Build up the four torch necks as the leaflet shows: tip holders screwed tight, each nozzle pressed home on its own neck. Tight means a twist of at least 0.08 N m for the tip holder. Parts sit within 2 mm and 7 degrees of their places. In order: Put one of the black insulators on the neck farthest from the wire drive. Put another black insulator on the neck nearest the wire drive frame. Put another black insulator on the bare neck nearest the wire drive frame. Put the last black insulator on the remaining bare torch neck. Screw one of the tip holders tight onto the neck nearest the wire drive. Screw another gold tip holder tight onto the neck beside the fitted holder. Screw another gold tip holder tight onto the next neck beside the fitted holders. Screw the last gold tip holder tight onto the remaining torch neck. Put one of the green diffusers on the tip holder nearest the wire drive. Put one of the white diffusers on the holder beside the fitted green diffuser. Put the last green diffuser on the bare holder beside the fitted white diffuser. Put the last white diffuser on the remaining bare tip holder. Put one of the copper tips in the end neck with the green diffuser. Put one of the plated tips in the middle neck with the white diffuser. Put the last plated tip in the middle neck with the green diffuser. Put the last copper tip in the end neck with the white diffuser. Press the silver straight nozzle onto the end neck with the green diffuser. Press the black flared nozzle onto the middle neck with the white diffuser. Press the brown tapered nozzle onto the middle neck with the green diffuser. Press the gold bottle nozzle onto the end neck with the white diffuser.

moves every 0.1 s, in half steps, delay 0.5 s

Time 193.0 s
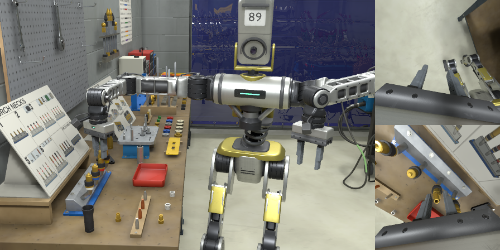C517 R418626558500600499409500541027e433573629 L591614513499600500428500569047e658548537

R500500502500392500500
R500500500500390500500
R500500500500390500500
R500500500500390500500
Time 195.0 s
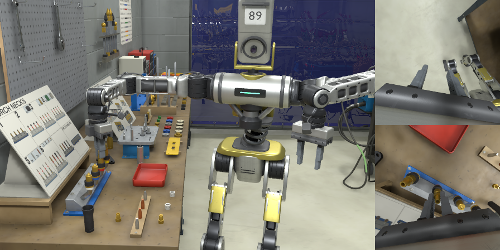C517 R419626558501600500566500425015e433573629 L591614513499600500428500569047e658548537

R498500502500612500500
R498500502500612500500
R498500502500612500500
R498500502500612500500
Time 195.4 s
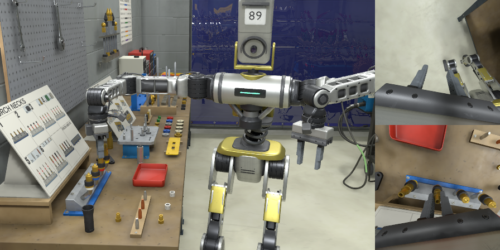C517 R419626557501600500521500402015e433574629 L591614513499600500428500569047e658548537

R498500502500612500500
R498500502500610500500e500492500 Le500500502
R498500502500610500500
R498500502500612500500
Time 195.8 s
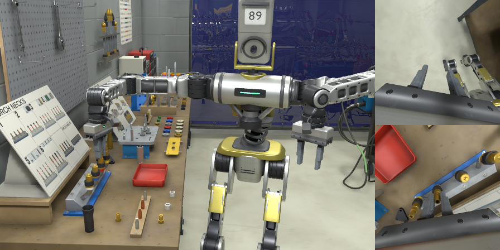C517 R419626557500600499444500417015e433574629 L591614513499600500428500569047e658548537

R500500502500612500500
R500500502500612500500
R500500502500610498500
R500500502500610498500
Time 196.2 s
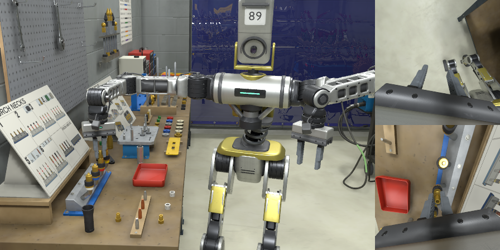C517 R419626557500600499404500473015e433573629 L591614513499600500428500569047e658548537

R500500502500610500500
R500500502500610500500
R500500502500610500500
R500500502500610500500
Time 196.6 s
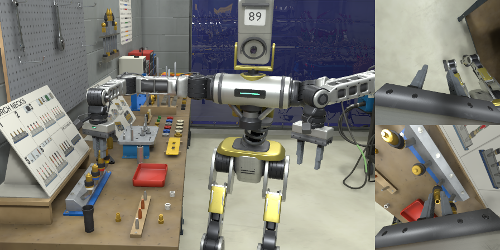C517 R418626557499600499420500560015e433573628 L591614513499600500428500569047e658548537

R500500502500610498500
R500500502500610498500
R500500500500610500500
R500500500500610500500e500494500 Le500502500
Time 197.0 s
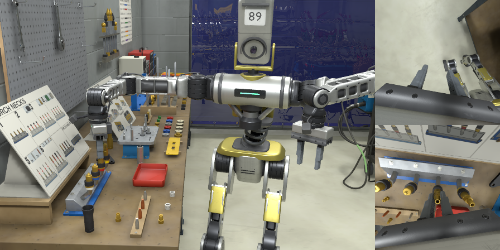C517 R418626558499600500488500599015e433574628 L591614513499600500428500569047e658548537

R500500500500610500500
R500500500500602500500
R500500500500564500500
R500500500500524500500
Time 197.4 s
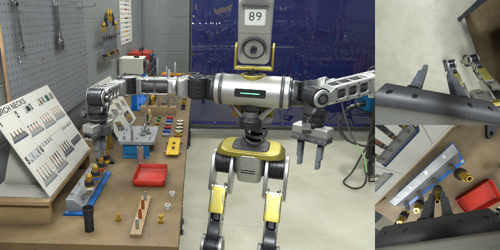C517 R419626558499600500555500583015e433574628 L591614513499600500428500569047e658548537

hold
hold
R500500500500500500515
R500500500500500500512
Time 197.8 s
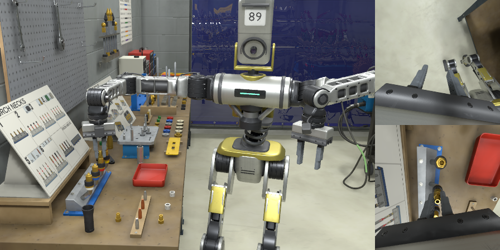C517 R419626558500600501598500521015e433573628 L591614513499600500428500569047e658548537

hold
hold
R500500500500492500500
R500500500500456500500
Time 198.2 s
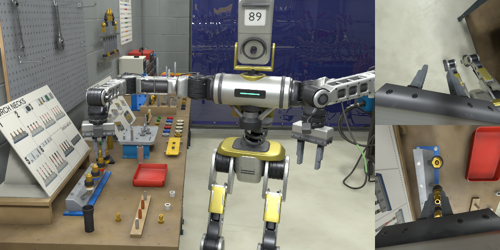C517 R419626558500600501598500519015e433573628 L591614513499600500428500569047e658548537

R500500500500416500500
R500500502500394500500
R500500500500390500500
R500500500500390500500
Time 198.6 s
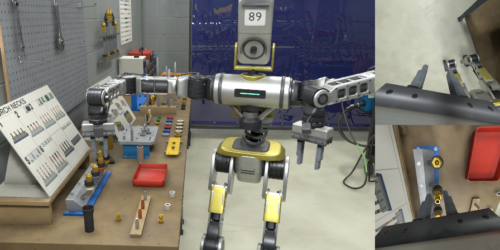C517 R419626558500600501598500521027e433573628 L591614513499600500428500569047e658548537

R500500500500390500500
R500500500500390500500
R500500500500390500500
R500500500500390500500e500494500 Le498500500
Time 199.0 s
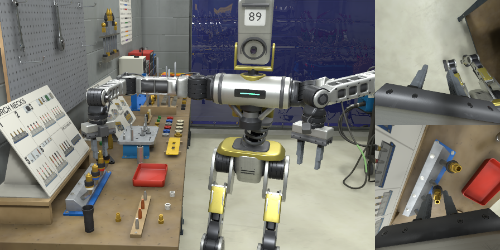C517 R419626558500600500561500579027e433574629 L591614513499600500428500569047e658548537

R500500500500392500500
R500500498498392500500
R500502500500390500500
R500500500500390500500
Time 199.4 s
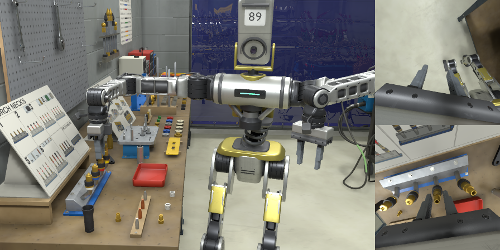C517 R419626558500600500485500599027e433574628 L591614513499600500428500569047e658548537

R500498500500390500500
R500500500500390500500
R500502500500390500500
R500500500500390500500
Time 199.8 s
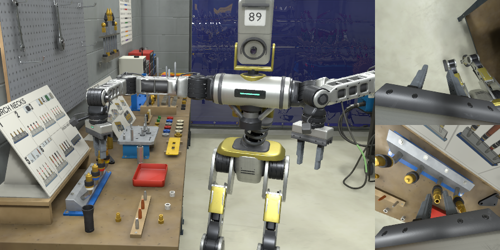C517 R418627558500600499419500558027e433573629 L591614513499600500428500569047e658548537

R500498500500390500500
R500500500500392500500
R500500500500392500500
R500500500500390500500e500492502 Le500500500
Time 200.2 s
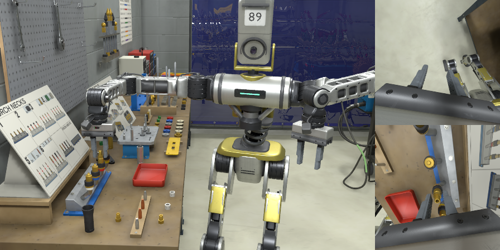C517 R419627558500600500402500481027e433574628 L591614513499600500428500569047e658548537

R500500500500390500500
R500498500500390500500
R500502502500390500500
R500500500500390500500
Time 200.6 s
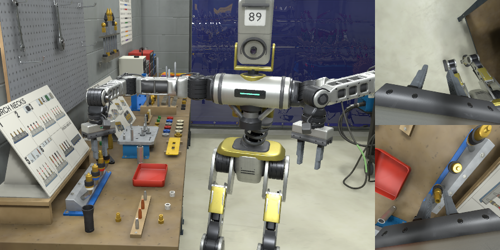C517 R419626558500600500445500417027e433574628 L591614513499600500428500569047e658548537

R500500500500398500500
R500500500500436500500
R498500500500476500500
hold
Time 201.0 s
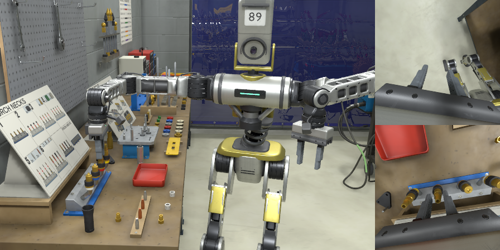C517 R419627558500600500523500403027e433573629 L591614513499600500428500569047e658548537

R500500498500500500473
hold
hold
hold
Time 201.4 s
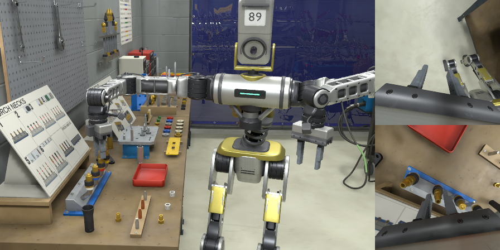C517 R419627558500600500566500425027e433573629 L591614513499600500428500569047e658548537

R500500502500508500500
R500500502500544500500
R500500502500582500500
R500500502500600500500
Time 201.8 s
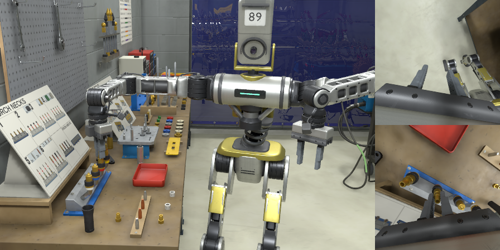C517 R419627558500600500566500425015e433573628 L591614513499600500428500569047e658548537

R500500502500604500500
R500500502500606500500
R500500502500606500500
R500500502500606500500
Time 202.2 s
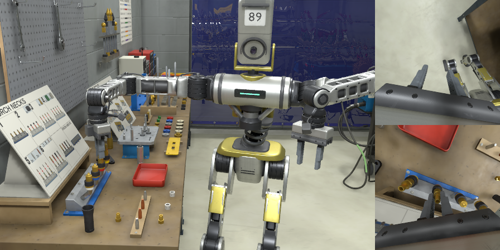C517 R419627557500600500540500408015e433574629 L591614513499600500428500569047e658548537

R500500502500606498500
R500500502500606498500e500494500
R500500502500606500500 Le502502500
R500500502500606500500e500496500 Le502506500
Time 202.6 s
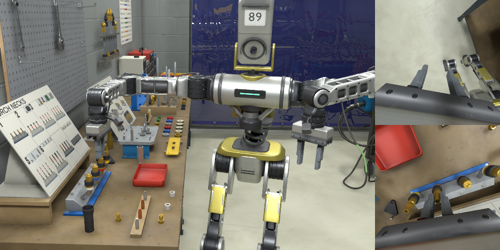C517 R419627557500600499465499406015e433574629 L591614513499600500428500569047e658548537

R500500502500604500500
R500500502500604500500
R500500502500606500500
R500500502500606500500
